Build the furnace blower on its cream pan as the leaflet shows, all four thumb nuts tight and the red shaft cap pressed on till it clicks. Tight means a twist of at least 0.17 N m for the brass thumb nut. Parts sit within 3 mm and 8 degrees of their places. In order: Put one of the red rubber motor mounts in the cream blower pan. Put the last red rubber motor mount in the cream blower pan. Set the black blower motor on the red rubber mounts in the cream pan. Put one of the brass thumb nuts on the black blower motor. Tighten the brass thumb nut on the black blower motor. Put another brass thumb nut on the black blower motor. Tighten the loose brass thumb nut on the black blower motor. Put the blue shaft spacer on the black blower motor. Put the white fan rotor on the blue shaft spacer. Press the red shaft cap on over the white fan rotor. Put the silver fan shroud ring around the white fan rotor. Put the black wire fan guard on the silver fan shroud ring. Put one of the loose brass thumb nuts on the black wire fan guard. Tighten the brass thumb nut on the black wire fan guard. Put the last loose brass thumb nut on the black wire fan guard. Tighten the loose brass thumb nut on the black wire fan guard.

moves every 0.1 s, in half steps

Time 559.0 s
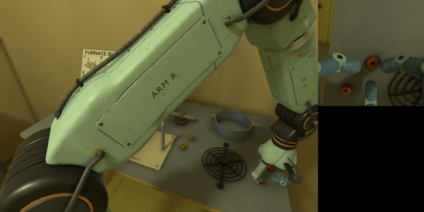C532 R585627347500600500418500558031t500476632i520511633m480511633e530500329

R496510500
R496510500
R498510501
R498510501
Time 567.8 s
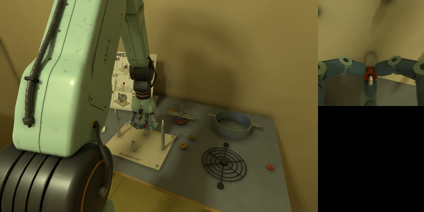C532 R484621404500600500420500560014t500484631i513506631m487507631e477488355

R500500500
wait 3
Rt500502499i498499499m503498498
Rt500501500i499500500m501500500
Rt500498500i501501500m498501500
Rt500496500i503502500m497502500
Rt500493501i507504500m493504500
Ri507504500m493504500
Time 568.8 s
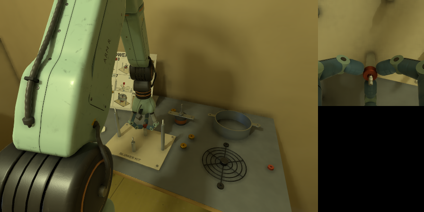C532 R484621404500600500420500560022t500479632i516508632m484509632e477488355

Ri505503501m496503501
Ri502502501
hold
hold
R500478500
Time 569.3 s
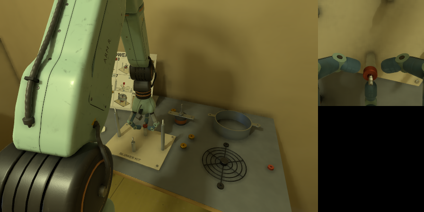C532 R484621404500600500420500560032t500476633i521512633m479512633e477488355

R500452500
R500430500
R502416499
R509404496
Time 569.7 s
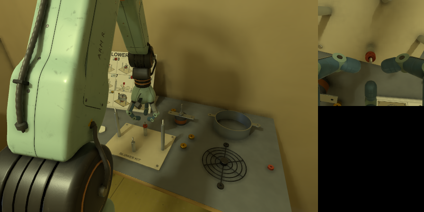C532 R484607404500600500420500560032t500476633i521512633m479512633e476481346

R520406491
R545422483
R568444476
R585474469500498500500
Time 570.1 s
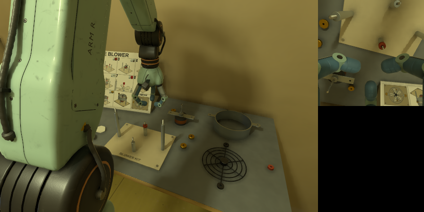C532 R494590400500600500420500560032t500476633i521512633m480512633e477474334

R592500466
R596518464
R591528464
R589534465499498498500
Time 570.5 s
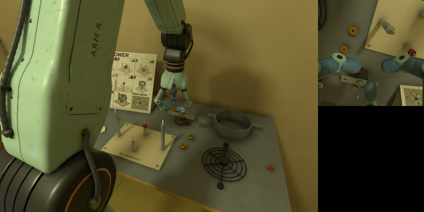C532 R514592393500600500419500559032t500476633i521512633m480512633e483475333

R589536465
R591538464500498500500
R589536465
R590536466499498498500
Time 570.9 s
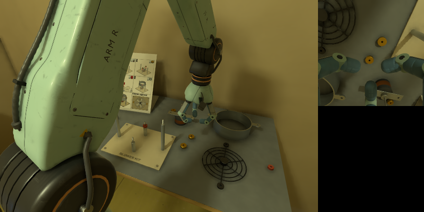C532 R534600385499600500418499558032t500476633i521512633m480512633e494479336

R590536466
R587534465501498497500
R587534465
R589536465
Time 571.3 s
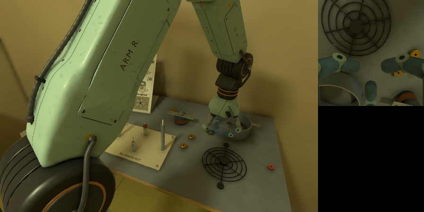C532 R554608378499600500417499556032t500476633i521512633m480512633e506486337

R589536465
R587536465499498498500
R587536465
R587536465
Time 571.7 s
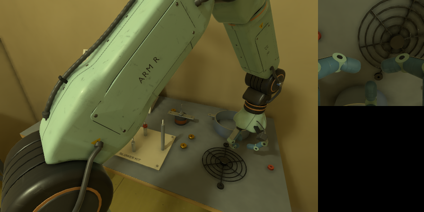C532 R574616370499600500417500556032t500476633i521512633m480512633e519495337

R587538465501498497500
R584538467
R575536471
R558534478
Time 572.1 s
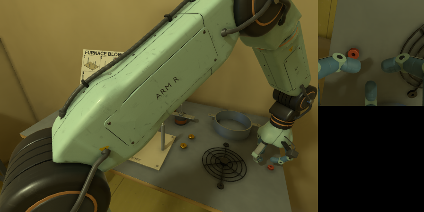C532 R592624363500600500416500555032t500476633i521512633m480512633e531507335

R538530486
R519518494499498498500
hold
hold
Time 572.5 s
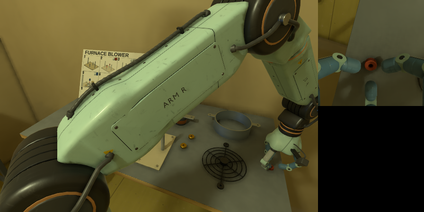C532 R598628361500600500416500554032t500476633i521512633m480512633e535512334

hold
R500500500
R500504500
R500510500501500502500
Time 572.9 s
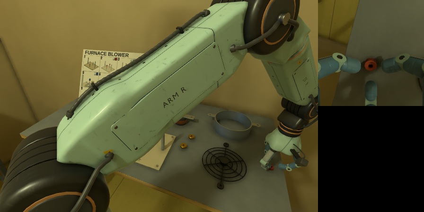C532 R597628361500600500416500554032t500476633i521512633m480512633e535512334

R500512500
R502512499
R500512500
R500512500
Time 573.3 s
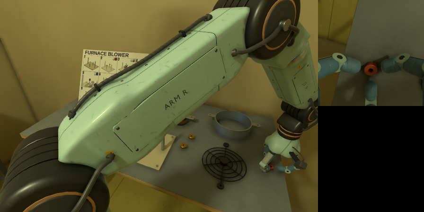C532 R597631361500600500416500554032t500476633i521512633m480512633e536514335

R500510500
R500510500
R500508500
R500506500
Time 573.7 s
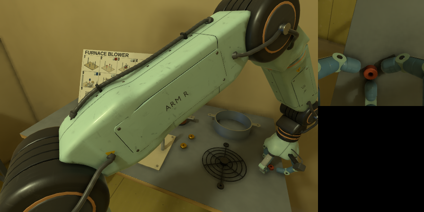C532 R598633361500600500416500554032t500476633i521512633m480512633e537515335

R500504500
R500504500
R500506500
hold
R500500500
Rm499501500
hold
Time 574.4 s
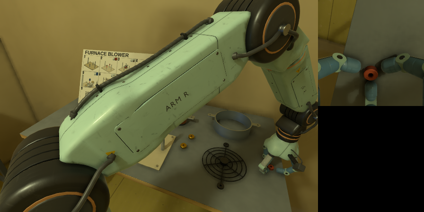C532 R598633361500600500416500554032t500476632i521512633m479512632e537515335

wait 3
Rt500505500i496498500m504497500
hold
R500502500i496498500
Rt500503500i496497500m504498500
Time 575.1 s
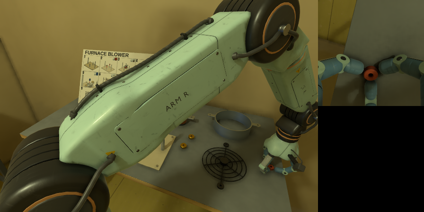C532 R598634361500600500416500554024t500481632i517510633m482510632e537515335

R500504500t500503500i496497500m504498500
Ri496498500m504498500
R500502500t500503500i496498500m504498500
Rt500503500i498499500m502499500
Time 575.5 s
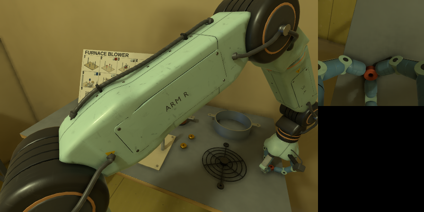C532 R598634361500600500416500554016t500483632i514508633m486508633e537515335

Rt500499500i499499499m501499499
Rt500501498i496498497m504498497
Rt500502498i494497496m505497496
Ri495498497
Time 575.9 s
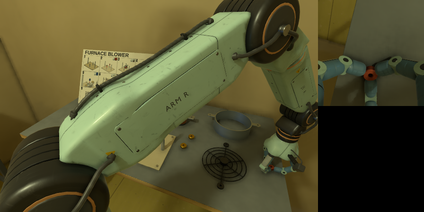C532 R598634361500600500416500554015t500484631i513507632m487507632e537515335

Rt500503499i495498498m505498498
R498496501
R490482502
R478466505i495497497
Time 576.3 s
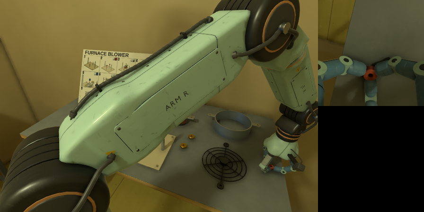C532 R597632361500600500416500554014t500484632i513507632m487507632e536514335

R456454508
R433448511
R417450515500498500500
R409452516
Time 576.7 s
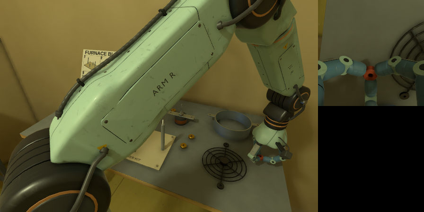C532 R583622363501600501415500553014t500484632i513507632m487507632e526500335

R407456515
R403460517499498503500
R401462518
R403462517499498503500
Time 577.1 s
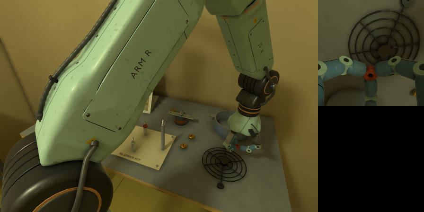C532 R562613367501600501415500553014t500484632i513507632m487507632e512488335

R403462517
R403462517498498501500
R403462517500496500500
R403462517
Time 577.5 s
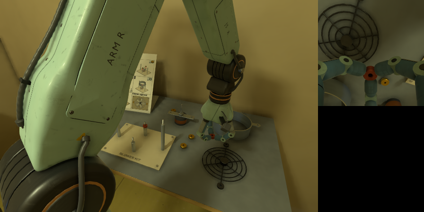C532 R541605370501600500414501551014t500484632i513507632m487507632e496478331

R405462516499498503500
R403462517
R404464519499498503500
R404464519
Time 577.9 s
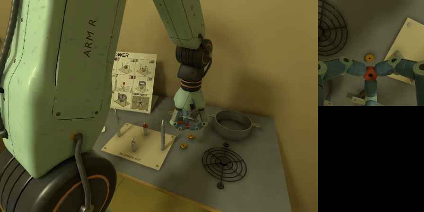C532 R520596374501600500413501550014t500484632i513507632m487507632e483472325

R403462517501498502500
R403464517501498502500
R401468518499498503500
R399478518499498503500
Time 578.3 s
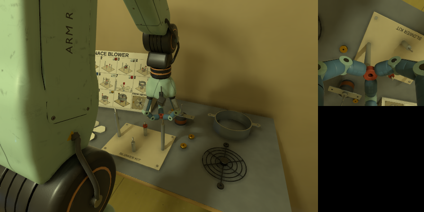C532 R498589377501600500413501549014t500484632i513507632m487507632e474468318

R402498520
R406520518501498502500m505497497
R426554514
R448580511499498503500
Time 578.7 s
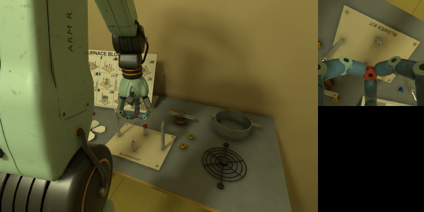C532 R479593380502600500412501547014t500484632i512507632m487507632e471468321

R473588507
R490584502
R498566501
R500544500503500501500
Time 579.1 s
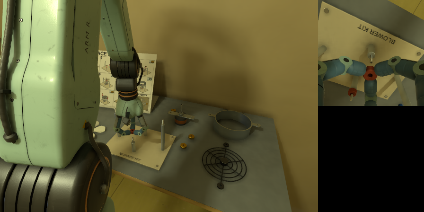C532 R475611381500600499412501547014t500484632i512507632m487507632e472475336

R499520498
hold
R500500500
hold
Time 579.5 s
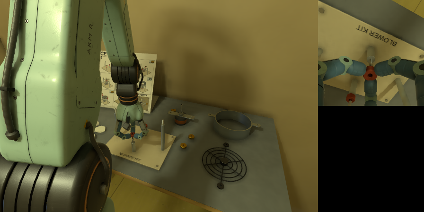C532 R475613381500600500412500547014t500484632i512507632m487507632e472476338

hold
R500504500
R498506501
R498506501
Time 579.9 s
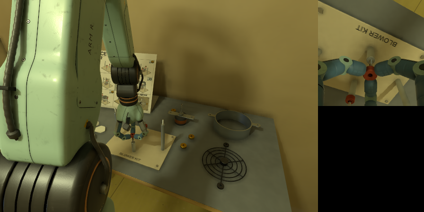C532 R474614381500600500411500547014t500484632i512507632m487507632e473476339

R500506500
R500506500
R500506500
R500506500
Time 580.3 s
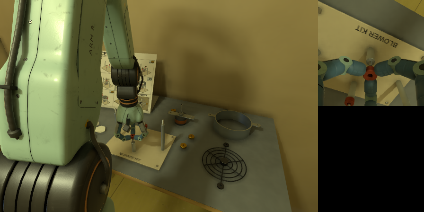C532 R474616381500600500411500547014t500484632i512507632m487507632e473477340

R500506500
R500508500
R500510500
R500510500
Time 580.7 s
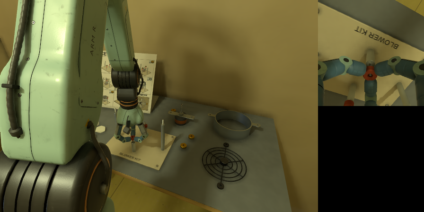C532 R474617381500600500412500547014t500484632i512507632m487507632e473478342

R501510502
R500510500
R500512500
R500512500
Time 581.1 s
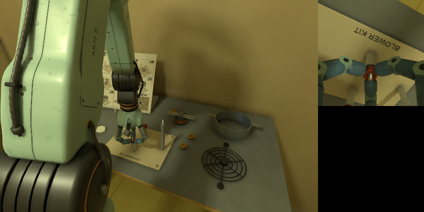C532 R474620381500600500412500547014t500484632i512507632m487507632e473479344

R501510502
R500506500
R500506500
hold
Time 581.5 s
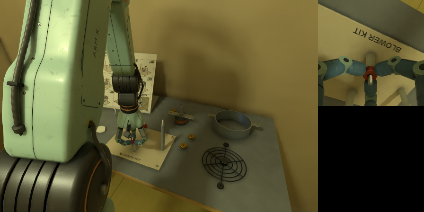C532 R474621381500600500412500547014t500484632i512507632m487507632e473480345

R500504500
R500500500
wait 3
Ri496497497m504497497
hold
Rt500502499i498498499m502498499
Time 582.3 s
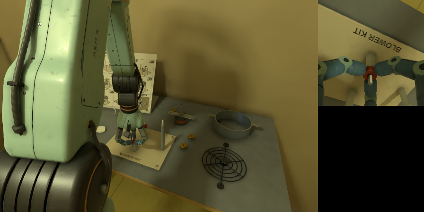C532 R474621381500600500412500547015t500484632i513506632m487507632e473480345

Rt500501500i499500500m501500500
Rt500498500i501501500m499501500
Rt500496500i503502500m497502500
Rt500492500i507505500m493504500
Ri508505500m493504500
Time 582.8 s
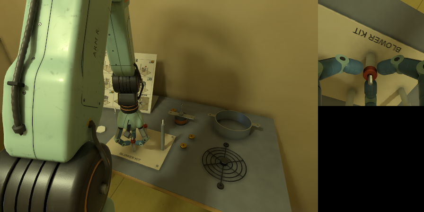C532 R474621381500600500412500547025t500478632i517509632m482510632e473480345

Rt500497500i505504500m495503500
hold
Rm500501500
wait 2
R500478500498500501500t500496500i503502500m497502500
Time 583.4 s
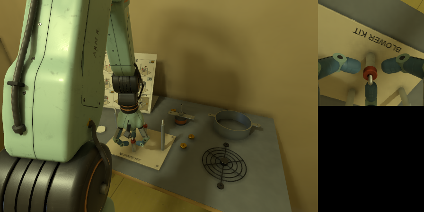C532 R474621381500600500412500547032t500476632i521512632m479512632e473480345

R500454500t500490504i514508509m486508509
R500430500t500482512i522512514m478512514
R501414502t500470513i527515512m473515512
R503404503500498500500t500475509i520511506m480511506
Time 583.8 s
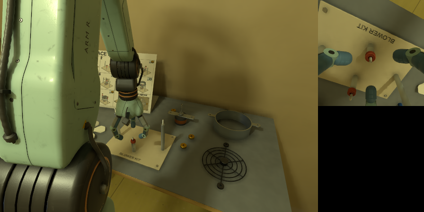C532 R475607381500600500412500547076t500457643i541524645m459524645e472473333

R510406509500496500500t500484503
R530424531500490500500
R553452549498482501500t500497500
R568484563498476501500t500498500
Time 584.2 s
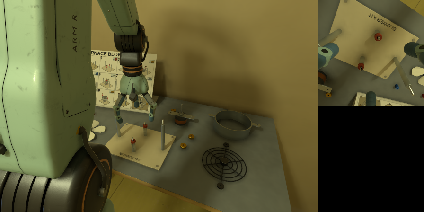C532 R481590387500600500408500539103t500441646i552530647m448530647e472469324

R574506569500474500500
R574516569500474500500
R576520568499474498500
R576522568501476497500
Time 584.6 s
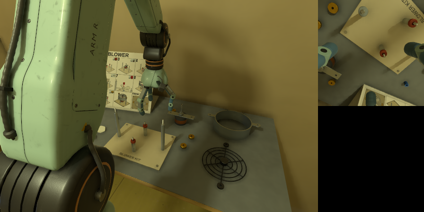C532 R497592402499600499402500521104t500440647i552530647m448530647e479476338

R577524570502474499500
R574524569502474499500
R574524567502476499500
R570524564502476499500
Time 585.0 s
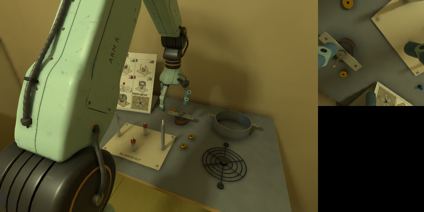C532 R514597417499600499400499502104t500440647i552530647m448530647e487487351

R563524558504478498500
R550524546503482497500
R535522531501488497500
R518514516502494499500
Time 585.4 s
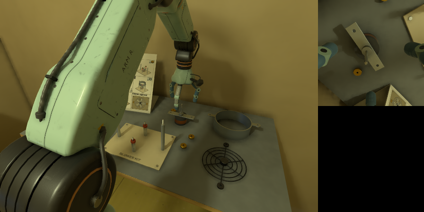C532 R525602427500600499401500488104t500440647i552530647m448530647e493497359

hold
R500502500
hold
hold
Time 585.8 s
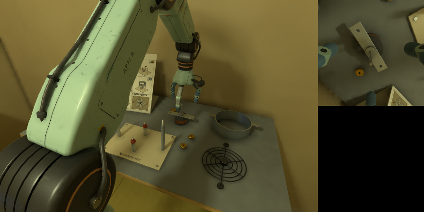C532 R525603428500600500401500487104t500440647i552530647m448530647e494498359

Rt500496501i503502501m497502501
Rt500489501i509505501m491505501
Rt500484501i515509501m485509501
Rt500485500i515509499m485509499
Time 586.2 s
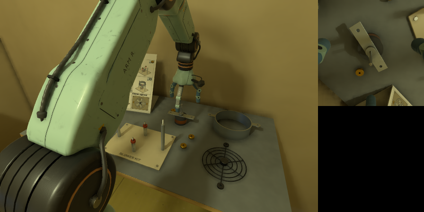C532 R525603428500600500401500487132t500426648i564537648m436537648e494498359

Rt500492500
Rt500494499
Rt500497499
hold
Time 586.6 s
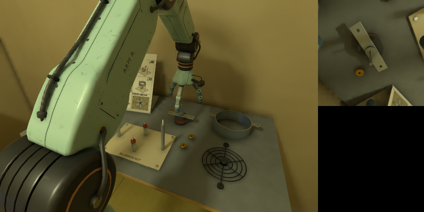C532 R525603428500600500401500487142t500418647i571541647m429541647e494498359

R500502500t500505500i495497500m505497500
R501518502t500513500i490494500m510494500
R499538503i490494500m510494500
R497558503t500509500i491495500m509495500
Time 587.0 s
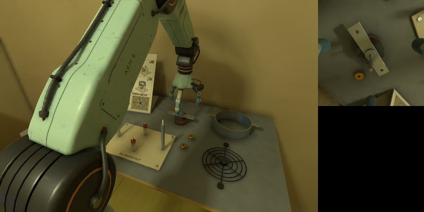C532 R525608428500600500401500487123t500431647i560535647m440535647e494500361

R497572503t500506500i491495500m509495500
R498572501t500505500i497498500m504498500
R498568501t500505500i497498500m503498500
R500552500t500499500i496498500m504498500
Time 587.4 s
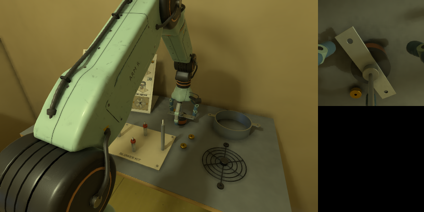C532 R525624429500600499401500487110t500437647i555531647m446531647e496507366

R500538500t500509501i480489500m520489500
R500518500t500502500i498499500m501499500
Rt500507500i493496500m507496500
Rt500498499i509505499m491505499
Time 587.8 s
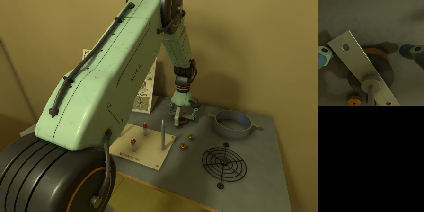C532 R525627429500600500401500487093t500442647i546527647m454527647e497510368

hold
hold
Rt500507500i494497500m506497500
Rt500515500i490494500m510494500
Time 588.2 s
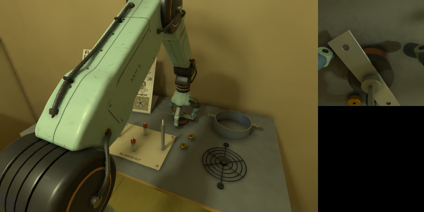C532 R525627429500600500401500487096t500444647i549528647m451528647e497510368

Ri490494500m510494500
Ri490494500m510494500
Ri490494500m510494500
Rt500511500i490494500m510494500
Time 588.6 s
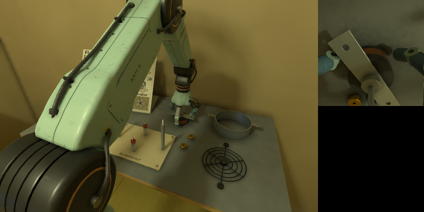C532 R525627429500600500401500487070t500455647i536521647m464521647e497510368

Rt500512500i490494500m510494500
Rt500511500i495497500m505497500
Ri496498500m504498500
Rt500508498i490494497m510494497
Rt500515494i481489492m519489492
Rt500517494i478487491m522487491
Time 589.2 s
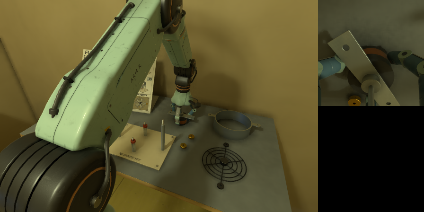C532 R525627429500600500401500487052t500465646i529517646m471517646e497510368

Rt500515495i481489493m519489493
hold
Ri482489493m518489493
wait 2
R494484496500506500500
R487468490500514500500
R472454479500528500500
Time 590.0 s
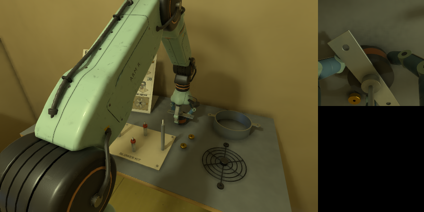C532 R523625428500600500400500492052t500466646i529517646m471517646e496507366

R456442467500542500500
R442442455500556500500
R434446447500566500500
R431450444498568501500
